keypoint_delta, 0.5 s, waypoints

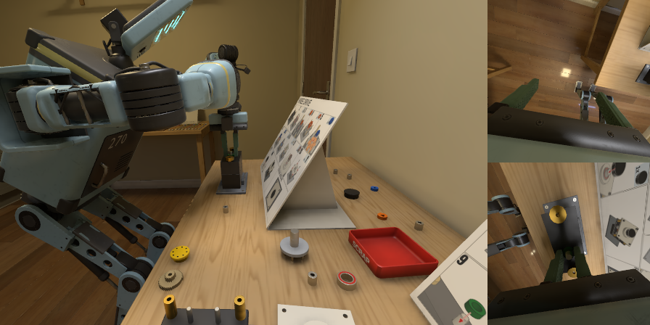R -49 186 688, 0 100 0, 100 0 -6, 21. L -63 49 1125, 0 100 0, -5 0 -100, 110. Base. Camera 297, -1 30 95, 100 5 0

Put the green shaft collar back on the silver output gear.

R500500500471500502529500498 L500500500 B500500500
